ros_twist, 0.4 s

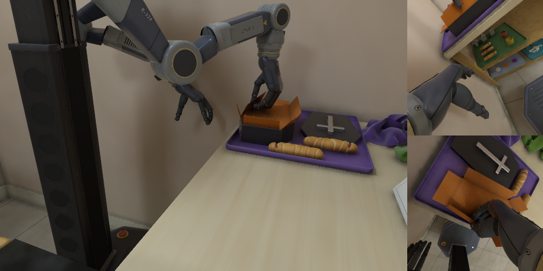R 423 142 877, -58 18 -79, 76 -24 -61, 0, tips 17 47 122, 22 58 122, 5 58 120, -12 62 121, -28 64 109. L 209 260 762, 0 0 -100, -100 9 0, 96, tips 15 12 123, 21 -106 124, 4 -106 125, -13 -107 122, -28 -104 102. Base. Camera 423 -705 1102, -16 91 -38, 98 18 2

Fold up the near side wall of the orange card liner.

right_twist: {linear: {x: -0.008, y: 0.001, z: 0.001}, angular: {x: -0.18, y: -0.57, z: -0.01}}
right_gripper: {position: 0.000}
right_thumb: {thumb_x: 0.000, thumb_y: 0.000, thumb_z: 0.000}
right_index: {index_x: 0.000, index_y: 0.000, index_z: 0.000}
right_middle: {middle_x: 0.000, middle_y: 0.000, middle_z: 0.000}
right_ring: {ring_x: 0.000, ring_y: 0.000, ring_z: 0.000}
right_little: {little_x: 0.000, little_y: 0.000, little_z: 0.000}
left_twist: {linear: {x: 0.000, y: 0.000, z: 0.000}, angular: {x: 0.00, y: 0.00, z: 0.00}}
left_gripper: {position: 0.096}
left_thumb: {thumb_x: 0.000, thumb_y: 0.000, thumb_z: 0.000}
left_index: {index_x: 0.000, index_y: 0.000, index_z: 0.000}
left_middle: {middle_x: 0.000, middle_y: 0.000, middle_z: 0.000}
left_ring: {ring_x: 0.000, ring_y: 0.000, ring_z: 0.000}
left_little: {little_x: 0.000, little_y: 0.000, little_z: 0.000}
cmd_vel: {linear: {x: 0.000, y: 0.000}, angular: {z: 0.000}}
